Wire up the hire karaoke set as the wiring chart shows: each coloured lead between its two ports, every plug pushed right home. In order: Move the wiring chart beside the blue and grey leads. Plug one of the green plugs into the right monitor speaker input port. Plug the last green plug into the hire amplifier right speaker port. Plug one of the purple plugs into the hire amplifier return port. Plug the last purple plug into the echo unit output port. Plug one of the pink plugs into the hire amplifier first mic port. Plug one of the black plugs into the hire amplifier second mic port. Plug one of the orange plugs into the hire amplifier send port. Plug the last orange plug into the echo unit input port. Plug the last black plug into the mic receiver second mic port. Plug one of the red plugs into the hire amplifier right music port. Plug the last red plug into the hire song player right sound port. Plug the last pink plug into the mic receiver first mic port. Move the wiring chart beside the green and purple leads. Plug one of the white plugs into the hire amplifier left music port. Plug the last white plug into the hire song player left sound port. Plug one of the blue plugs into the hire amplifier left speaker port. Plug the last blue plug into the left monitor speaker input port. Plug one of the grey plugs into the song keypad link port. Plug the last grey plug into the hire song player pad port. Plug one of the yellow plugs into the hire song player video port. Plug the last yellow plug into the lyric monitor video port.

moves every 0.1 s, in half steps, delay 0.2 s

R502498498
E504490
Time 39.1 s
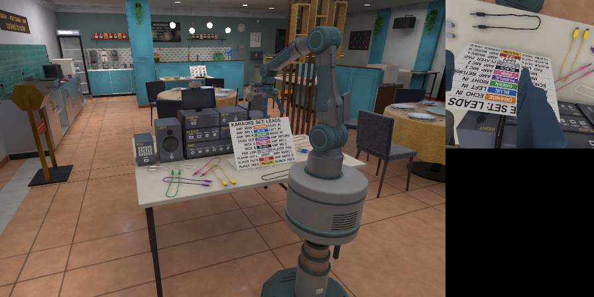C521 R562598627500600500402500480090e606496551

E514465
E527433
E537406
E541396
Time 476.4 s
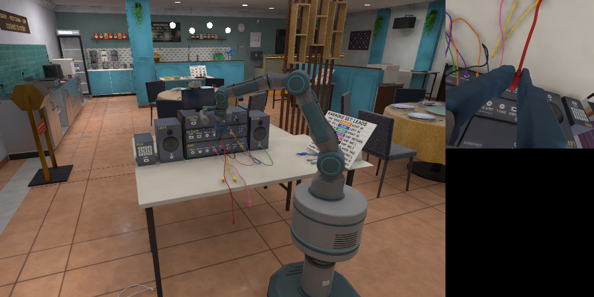C521 R493622615490596526406500466010e586540563

R485546546
R489544543
R489540541
R487542542
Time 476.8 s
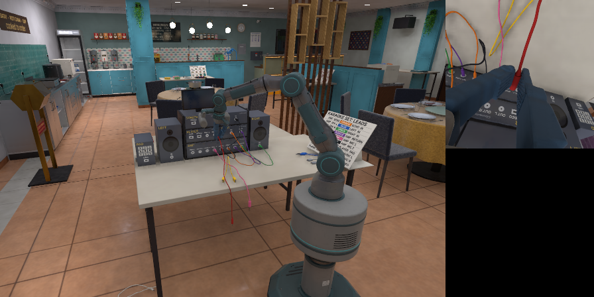C521 R491629621491596526406500466010e581543567

R486544544
R486544544
R489542543
R489542541
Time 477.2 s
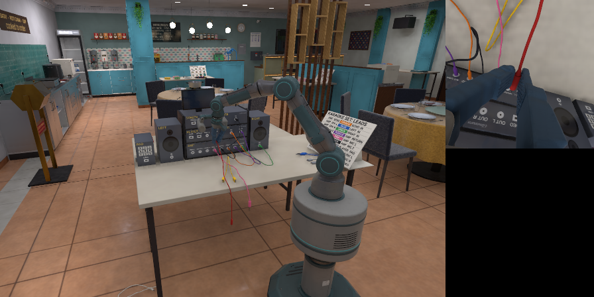C521 R488638631491596526406500466010e575549573

R490544539
R489546536
R489546536
R487546536
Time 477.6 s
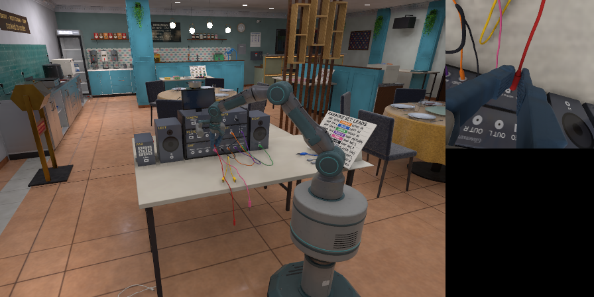C521 R485648640491596526406500466010e569555579

R487546536
R489546536
R489544541
R489540543
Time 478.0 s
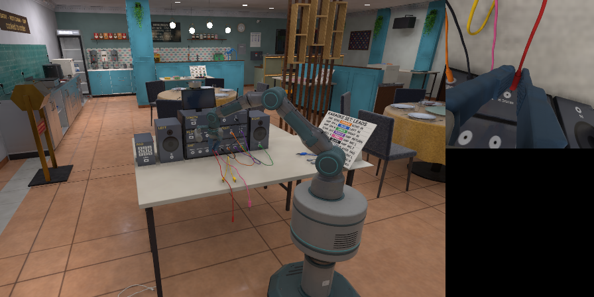C521 R482659648491596526406500466010e564563585

R487532542
R488522540
R490510533
R492502523
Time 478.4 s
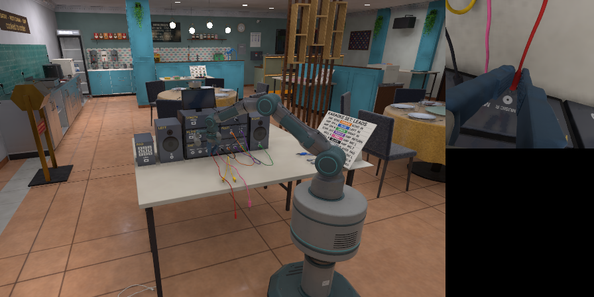C521 R479668657491596526406500466010e559572591

R496496511
R501496503502500501500
hold
hold
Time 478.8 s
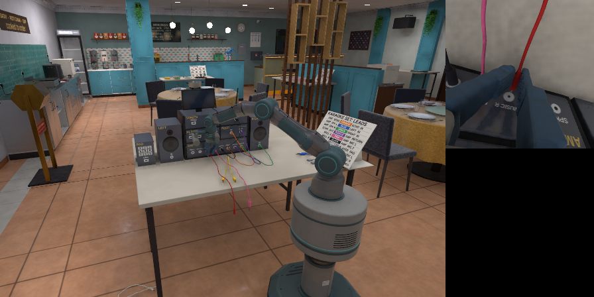C521 R476670662491596526406500466010e557577594

hold
hold
hold
hold
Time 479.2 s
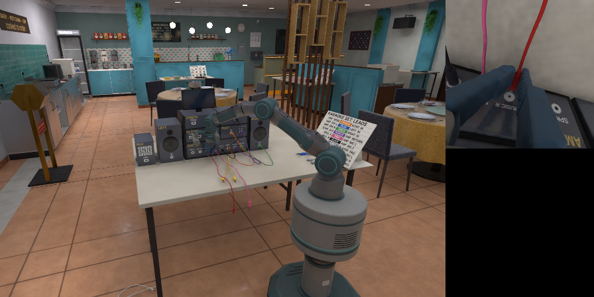C521 R477670662490596527406500466010e557577594

hold
hold
hold
hold
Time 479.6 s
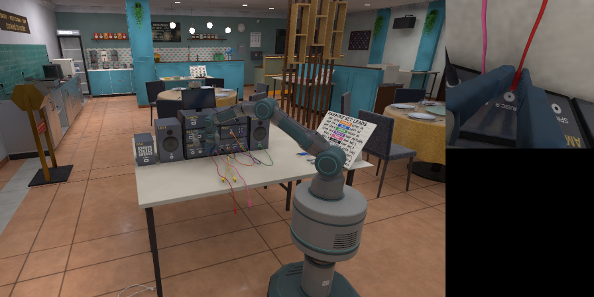C521 R477670662490596527406500466010e557577594

hold
R501494503
R501494504
R499496508
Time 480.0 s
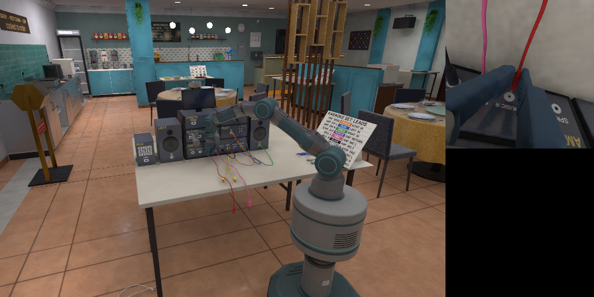C521 R477670662490596527406500466010e557577594

R499496508
R501496509
R502496507
R499496508
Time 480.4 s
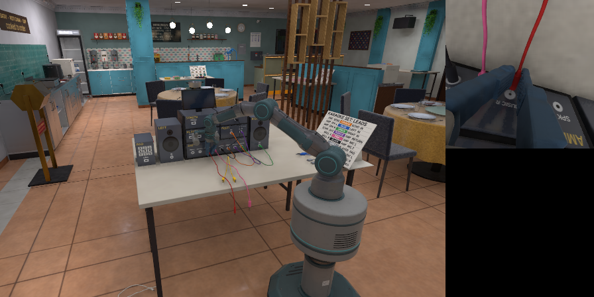C521 R476670664491596526406500466010e557578595

R499496508
R500496506500500500500
R502496505
hold
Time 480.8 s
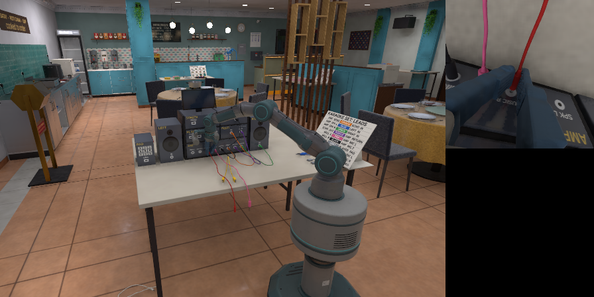C521 R476669666490596526406500466010e557580596

hold
hold
hold
hold
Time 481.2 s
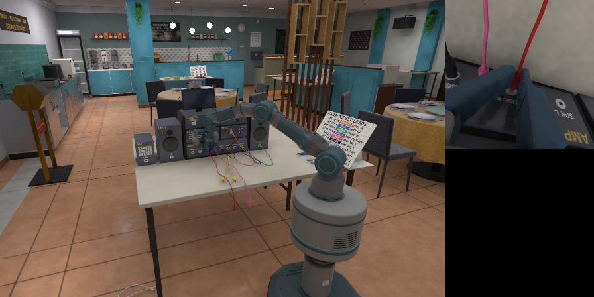C521 R475669666490596526406500466010e556581596

hold
hold
R503496503
R502496505
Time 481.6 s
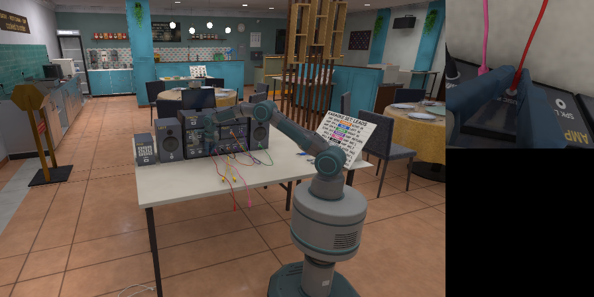C521 R475669666490596526406500466010e556581596

R502496505
R502496507
R502496507
R501496509
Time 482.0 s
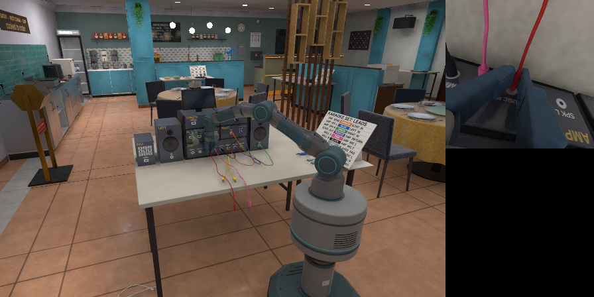C521 R475669667491596526406500466010e556581597

R503496510
R502498511
R501498513
R500498513
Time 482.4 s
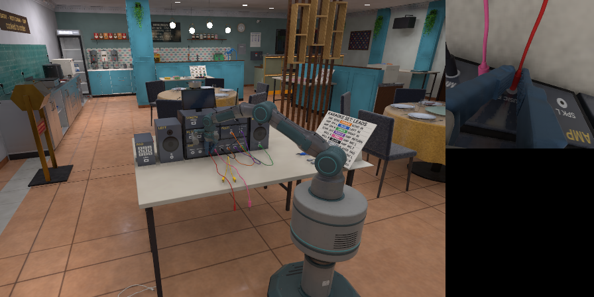C521 R475669667491596526406500466010e556582597

hold
hold
hold
hold
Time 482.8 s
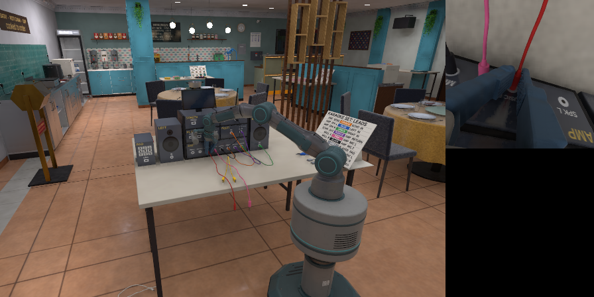C521 R475669668491596526406500466010e556584598

hold
R502498505
R504498501
R504498499
